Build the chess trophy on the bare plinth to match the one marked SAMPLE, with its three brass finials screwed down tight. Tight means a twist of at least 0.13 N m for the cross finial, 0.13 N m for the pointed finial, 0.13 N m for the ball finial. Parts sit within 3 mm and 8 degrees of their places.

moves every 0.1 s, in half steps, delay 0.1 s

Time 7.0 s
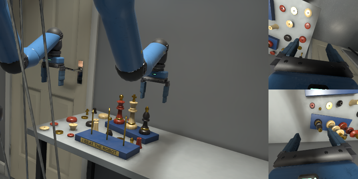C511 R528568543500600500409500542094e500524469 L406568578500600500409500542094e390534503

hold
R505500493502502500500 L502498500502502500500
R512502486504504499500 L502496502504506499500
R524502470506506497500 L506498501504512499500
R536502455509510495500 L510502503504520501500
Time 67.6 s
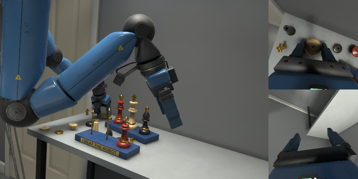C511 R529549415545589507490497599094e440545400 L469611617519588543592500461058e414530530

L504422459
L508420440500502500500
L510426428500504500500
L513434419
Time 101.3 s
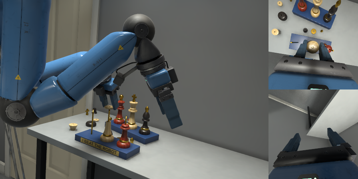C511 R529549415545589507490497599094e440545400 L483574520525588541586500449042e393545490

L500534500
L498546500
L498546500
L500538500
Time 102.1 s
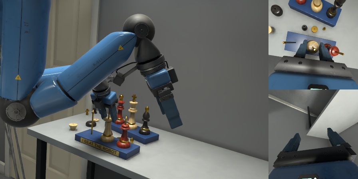C511 R529549415545589507490497599094e440545400 L483587520524588541586500449042e390545490

hold
L500500500
hold
hold
hold
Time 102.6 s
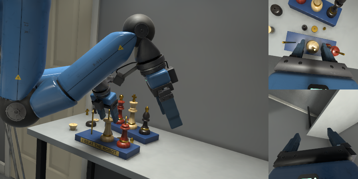C511 R529549415545589507490497599094e440545400 L483587520524588541586500449056e390545490

L500486500
L500472500
L500452500
L500436502
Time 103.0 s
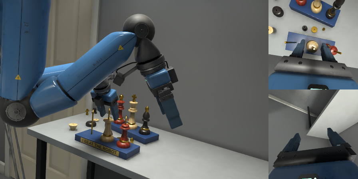C511 R529549415545589507490497599094e440545400 L483581520525588541586500449056e391545490

L496440513
L490454530500498502500
L484476559500496502500
L479496584500496500500
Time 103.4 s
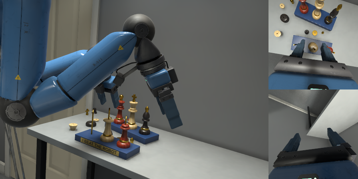C511 R529549415545589507490497599094e440545400 L482571525524588541586500449056e393545490

L475514596500494500500
L471524601500494500491
L471532601500496500500
L473538599502496500500
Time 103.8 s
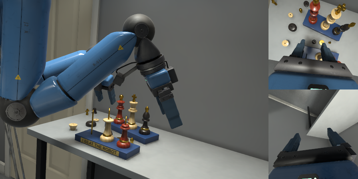C511 R529549415545589507490497599094e440545400 L475576549522589541588500453056e392545493

L475542596502494500500
L473544597502494500500
L473548597502494500500
L475550594
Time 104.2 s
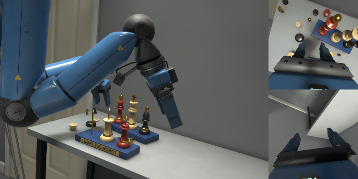C511 R529549415545589508490497599094e440545400 L469586571520588542590500457047e395545497

L474552592500496500500
L476554592500494500500
L479554584
L480552573502496500500
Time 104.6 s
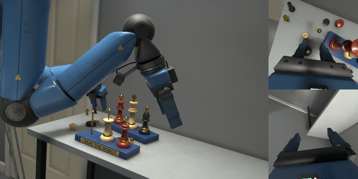C511 R529549415545589507490497599094e440545400 L464598590519589542591500459047e400543506

L484546559
L488538542500498500500
L493528523500498500500
L497518510
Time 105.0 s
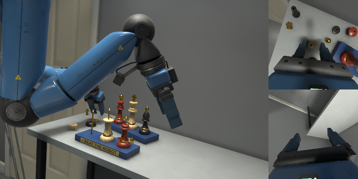C511 R529549415545589507490497599094e440545400 L461606600518589543592500461047e402541512

L499510504
hold
hold
hold
L500508498
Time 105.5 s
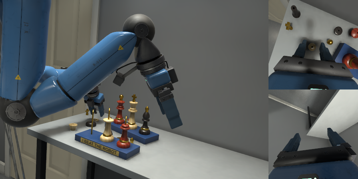C511 R529549415545589507490497599094e440545400 L461608601518588543592500461047e403540513

L499516496
L500522498
L500526500
L498522498
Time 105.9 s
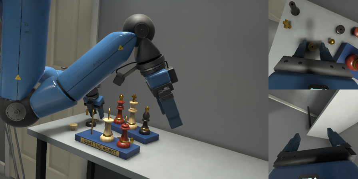C511 R529549415545589507490497599094e440545400 L461612601518588543592500461047e403540514

L498514498500500500460
L500508500500500500460
L500504500500500500460
hold
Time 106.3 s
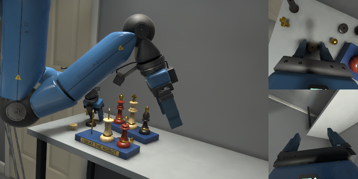C511 R529549415545589507490497599094e440545400 L461615601518588543592500461032e404540515

L500500500500500500468
hold
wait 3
L500488498
L499472496
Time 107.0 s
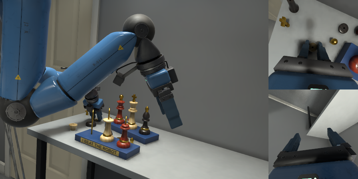C511 R529549415545589507490497599094e440545400 L461614601518588543592500461030e403540514

L504452485
L508434471500502500500
L515428447
L521430431500504500500
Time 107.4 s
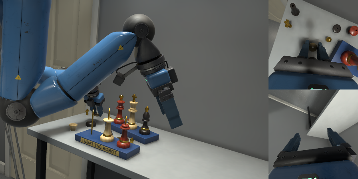C511 R529549415545589507490497599094e440545400 L462605597518588543592500461030e401542510

L523436418500504500500
L525442414500504500500
L526446410500504500500
L526450408498506500500
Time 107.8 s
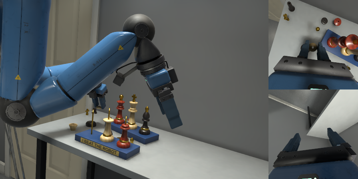C511 R529549415545589507490497599094e440545400 L467589578520588543591500458030e395544499

L526454408498506500500
L527456405500504500500
L527460403500504500500
L527462401498506500500
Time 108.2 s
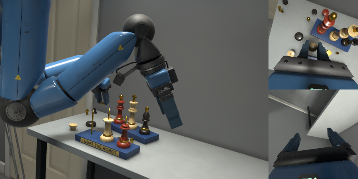C511 R529549415545589507490497599094e440545400 L473578557521588543589500455030e392545494

L529464401498506500500
L529468403500504500500
L528474407500504500500
L525480414498506500500
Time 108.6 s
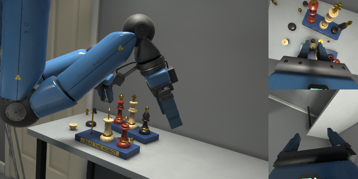C511 R529549415545589507490497599094e440545400 L479571536523588542587500452030e393545491

L520490429
L516498443
L510506466500502500500
L506512485
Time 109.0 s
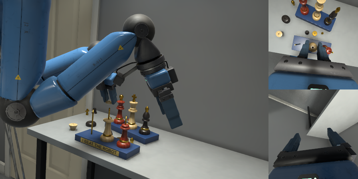C511 R529549415545589507490497599094e440545400 L483569521524588541586500449030e394545490

L501510496
L500506498
hold
hold
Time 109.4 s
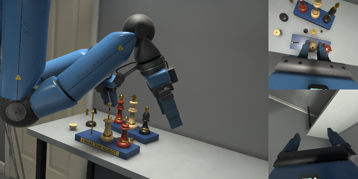C511 R529549415545589507490497599094e440545400 L483571520524588541586500449030e394545490

hold
L500502500
L500504500
L500506500
L500508500
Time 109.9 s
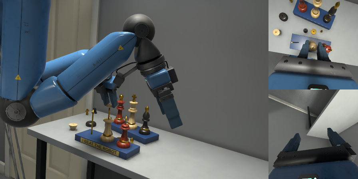C511 R529549415545589507490497599094e440545400 L483572520524588541586500449030e393545490

L500508500
L500506500
L500504500
hold
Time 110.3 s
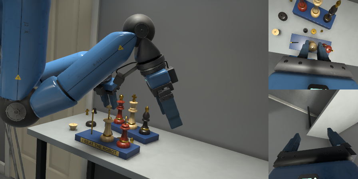C511 R529549415545589507490497599094e440545400 L483573520524588541586500449030e393545490

hold
hold
L500510500
L500526500
L500540500
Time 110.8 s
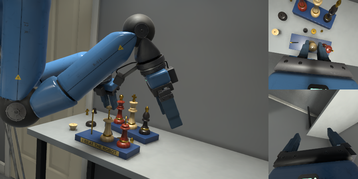C511 R529549415545589507490497599094e440545400 L483575520524588541586500449030e392545490

L498546500
L500538500
L500524500500500500514
L500510498
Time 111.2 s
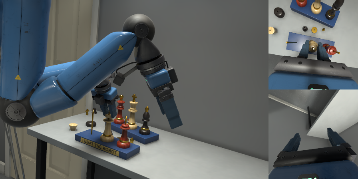C511 R529549415545589507490497599094e440545400 L483584520524588541586500449030e391545490

hold
L500500500
hold
hold
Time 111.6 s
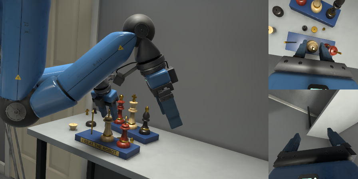C511 R529549415545589507490497599094e440545400 L483585520524588541586500449044e391545490

L500488500
L500474500
L500454500
L498438500
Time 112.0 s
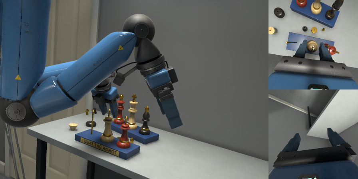C511 R529549415545589507490497599094e440545400 L483579520524588541586500449044e392545490

L493438507
L484448514500498500500
L466468531500496500500
L448490546500496500511
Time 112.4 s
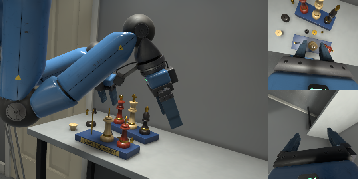C511 R529549415545589507490497599094e440545400 L479568524524588541587500450044e391545490

L435512557500494500500
L428528562500492500500
L426538563500494500500
L430546560500494500500
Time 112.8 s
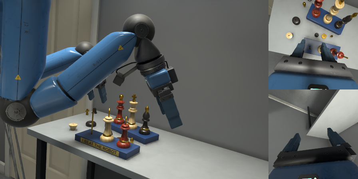C511 R529549415545589507490497599094e440545400 L464573537522588541589499454055e379545488

L433552560502492500500
L435556557502494500500
L437562555502494500500
L440566551500494502500
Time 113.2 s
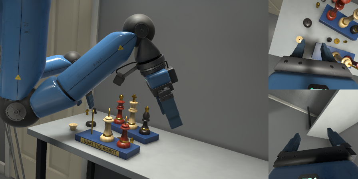C511 R529549415545589507490497599094e440545400 L450586550520588542591499458055e372544481

L449566543500496502500
L458562536502496500500
L471556526
L482546517
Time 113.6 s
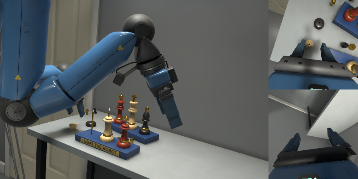C511 R529549415545589507490497599094e440545400 L440599558519588543592499461055e372544477

L491532509500498500500
L497520505
L498510500
hold
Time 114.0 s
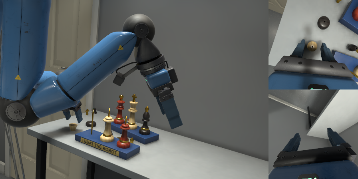C511 R529549415545589507490497599094e440545400 L439605559519588543592499461055e372544477

hold
hold
L500506500
L502516500
L502524500
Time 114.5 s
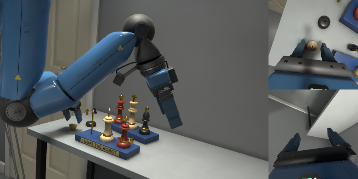C511 R529549415545589507490497599094e440545400 L439605559518588543592499461055e372544477

L500528500
L498522500
L498514500500500500460
L500508500500500500460
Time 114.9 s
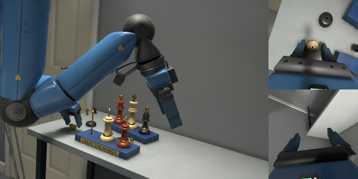C511 R529549415545589507490497599094e440545400 L439611559519588543592499461055e373544478

L500504500500500500460
hold
hold
L500498500500500500460
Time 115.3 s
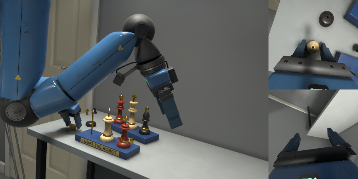C511 R529549415545589507490497599094e440545400 L439612559518588543592499462044e373544478

L500498500500500500490
L500500498500500500490
L500500498500500500490
hold
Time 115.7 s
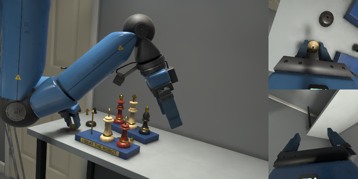C511 R529549415545589507490497599094e440545400 L439612559518588543592499462038e373544478

hold
L500488500
L500474500
L504454497
L509434493
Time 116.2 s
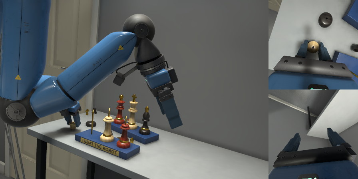C511 R529549415545589507490497599094e440545400 L439609559518588543592499461038e373544478

L520420481500502500500
L532416471500504500500
L543418464500504500500
L553424456500504500500
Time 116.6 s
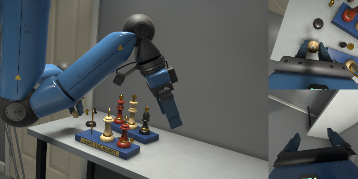C511 R529549415545589507490497599094e440545400 L444590554519588543592500460038e371544479

L558432450500506500500
L563440445498506500500
L567446442498506500500
L569452440500506500500
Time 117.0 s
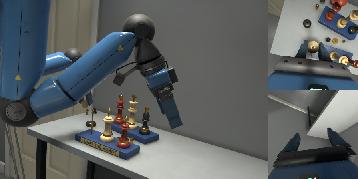C511 R529549415545589507490497599094e440545400 L457576543521588542590500456038e376545486

L570456438500508500500
L572462438498508500500
L569472440498506500500
L561482445500506500500
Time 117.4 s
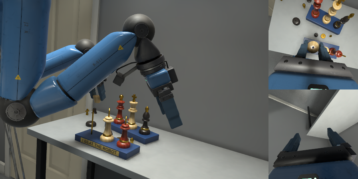C511 R529549415545589507490497599094e440545400 L470567531523588542588500452038e385546490

L550494455
L538504467498504500500
L522510481
L509514493500502498500
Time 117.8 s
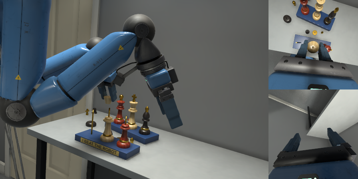C511 R529549415545589507490497599094e440545400 L482566520523588540586500449038e395545490

L502510498
L500504500
hold
L500500500
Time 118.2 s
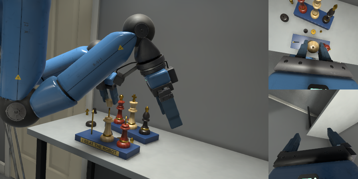C511 R529549415545589507490497599094e440545400 L483568520525588540586500449038e394545490

hold
hold
L500504500
L500506500
L498508500
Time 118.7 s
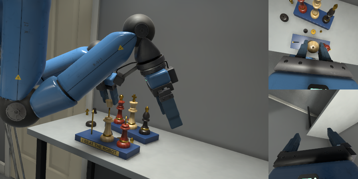C511 R529549415545589507490497599094e440545400 L483569520525588540586500449038e394545490

L498508500
L500508500
L500506500
L500504500
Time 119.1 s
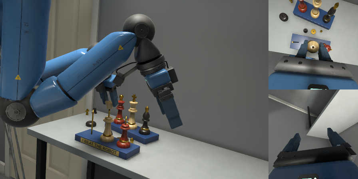C511 R529549415545589507490497599094e440545400 L483570520525588540586500449038e393545490

hold
hold
hold
L500508500
L500518500
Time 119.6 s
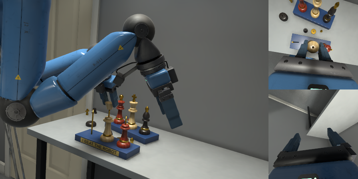C511 R529549415545589507490497599094e440545400 L483571520525588540586500449038e393545490

L500530500
L500536500
L500528500
L498518498500500500514
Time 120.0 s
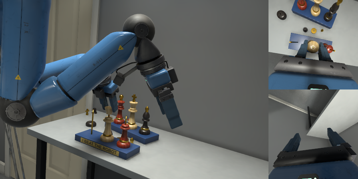C511 R529549415545589507490497599094e440545400 L483578520524588540586500449038e391545490

L498508498
L500502500
hold
hold
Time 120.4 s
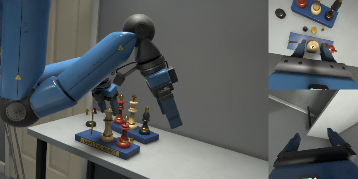C511 R529549415545589507490497599094e440545400 L483579520524588540586500449052e391545490

hold
L500488500
L500476500
L498464500
L497458505
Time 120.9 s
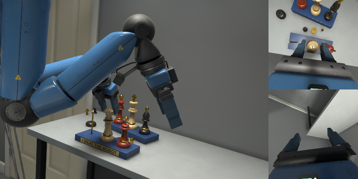C511 R529549415545589507490497599094e440545400 L483576520524588540586500449052e392545490

L491468521
L483484541
L474502564500498500500
L466516579500496500517
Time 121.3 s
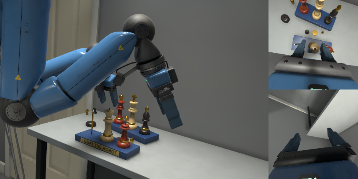C511 R529549415545589508490497599094e440545400 L480570526524588540586500449052e391545491

L462528588
L462536588500498500500
L464540588
L463544586502498500500
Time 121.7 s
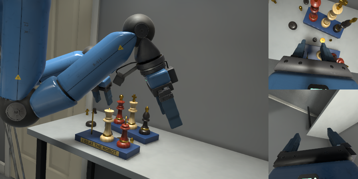C511 R529549415545589507490497599094e440545400 L472577546524588540587499451056e387546491

L463548584
L465550582500496500500
L465554582
L466558577502498500500
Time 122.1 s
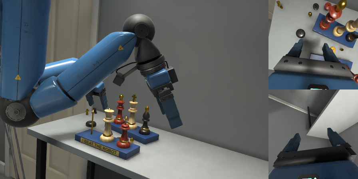C511 R529549415545589508490497599094e440545400 L464588564523589541588499452069e388545492

L471558567
L477556556
L483552541500498502500
L489544526
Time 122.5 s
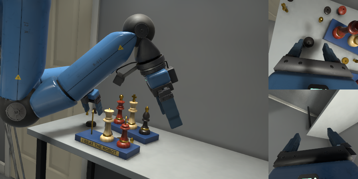C511 R529549415545589507490497599094e440545400 L459599577523588541588499453069e390545495

L496532513
L499520504
L500508500
hold
